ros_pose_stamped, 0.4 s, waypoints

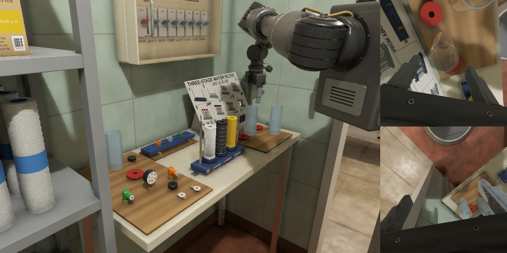R 291 -126 423, 0 0 -100, 0 100 0, 110. L 636 54 177, 0 0 -100, -100 2 0, 76. Base. Camera -445 726 481, 89 -30 -34, -31 -95 1
right_pose: {position: {x: 0.2910, y: -0.1258, z: 0.4226}, orientation: {x: 0.001, y: 1.000, z: 0.001, w: 0.000}}
right_gripper: {position: 0.1100}
left_pose: {position: {x: 0.6363, y: 0.0538, z: 0.1775}, orientation: {x: 0.700, y: -0.714, z: -0.001, w: 0.001}}
left_gripper: {position: 0.0761}
base: {forward: 0.0000, left: 0.0000, turn_left: 0.000}

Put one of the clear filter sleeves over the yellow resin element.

right_pose: {position: {x: 0.2911, y: -0.1256, z: 0.4225}, orientation: {x: 0.001, y: 1.000, z: 0.001, w: 0.000}}
left_pose: {position: {x: 0.6361, y: 0.0546, z: 0.1221}, orientation: {x: 0.700, y: -0.714, z: 0.000, w: 0.000}}
